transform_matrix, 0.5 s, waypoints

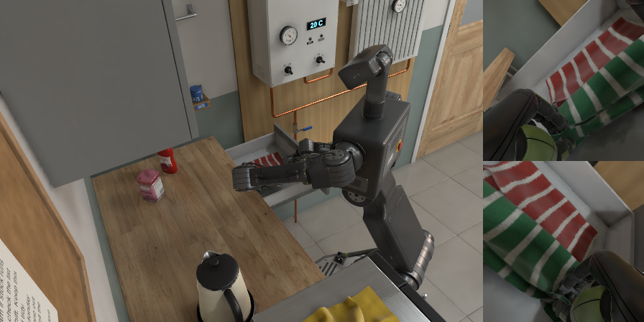R 396 -138 785, -10 -1 -100, 90 -43 -8, 0, tips 14 42 123, 20 56 126, 5 56 124, -13 51 122, -28 53 109. L 480 26 787, 23 -4 -97, -86 46 -23, 0, tips 17 -43 123, 21 -58 126, 5 -57 125, -12 -50 122, -28 -52 109. Base. Camera -289 1089 2002, 50 -60 -62, -81 -57 -9
right matrix: 0.430 0.898 -0.096 0.396 0.902 -0.432 -0.011 -0.138 -0.051 -0.082 -0.995 0.785; gripper: 0.000; thumb: 0.014 0.042 0.123; index: 0.020 0.056 0.126; middle: 0.005 0.056 0.124; ring: -0.013 0.051 0.122; little: -0.028 0.053 0.109
left matrix: -0.460 -0.856 0.235 0.480 -0.885 0.464 -0.040 0.026 -0.074 -0.227 -0.971 0.787; gripper: 0.000; thumb: 0.017 -0.043 0.123; index: 0.021 -0.058 0.126; middle: 0.005 -0.057 0.125; ring: -0.012 -0.050 0.122; little: -0.028 -0.052 0.109
base: 0.000 0.000 0.000

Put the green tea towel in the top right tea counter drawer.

right matrix: 0.430 0.898 -0.097 0.391 0.901 -0.433 -0.011 -0.136 -0.052 -0.082 -0.995 0.783; gripper: 0.007; thumb: 0.015 0.034 0.124; index: 0.021 0.060 0.125; middle: 0.004 0.061 0.125; ring: -0.013 0.061 0.122; little: -0.028 0.062 0.109
left matrix: -0.459 -0.857 0.235 0.475 -0.885 0.464 -0.040 0.029 -0.075 -0.226 -0.971 0.785; gripper: 0.007; thumb: 0.015 -0.035 0.124; index: 0.021 -0.060 0.126; middle: 0.004 -0.060 0.126; ring: -0.012 -0.060 0.122; little: -0.028 -0.062 0.109
